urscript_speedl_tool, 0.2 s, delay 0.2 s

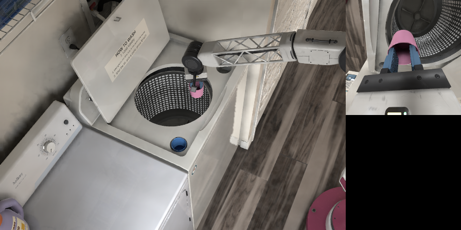R 1 1379 1094, 0 100 0, -100 0 -6, 29. Camera 1497, -6 83 56, 100 8 0

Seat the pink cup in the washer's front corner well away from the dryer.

speedl(in_tool([-0.180, -0.162, -0.004, -0.01, -0.01, -0.21]), a=5)
rq_move(164)
